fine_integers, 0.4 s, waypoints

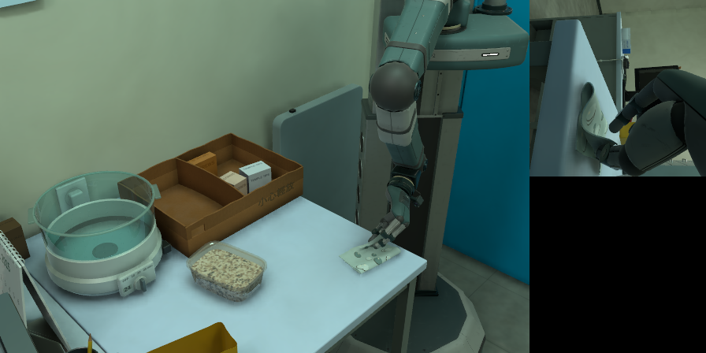R 318 -148 748, 33 -66 -67, 94 18 28, 9, tips 15 30 124, 15 64 125, 6 44 74. Camera 1446 -367 1600, -86 -3 -51, -2 100 -3
31776,-14807,74797,15950,17059,-3665,886,1497,2980,12391,1540,6352,12490,639,4379,7395

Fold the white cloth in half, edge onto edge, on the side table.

30064,-14573,74805,16351,17268,-3859,894,1479,3035,12401,1532,6344,12486,627,4318,7377
